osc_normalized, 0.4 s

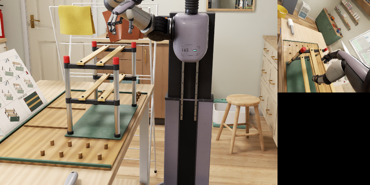R 538 -238 392, 0 1 -100, 55 -83 -1, 50, tips 13 8 104, 20 70 105, 6 70 105, -8 34 56. Base. Camera 1911 52 556, -95 -16 -27, -16 99 0

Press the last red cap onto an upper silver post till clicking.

done
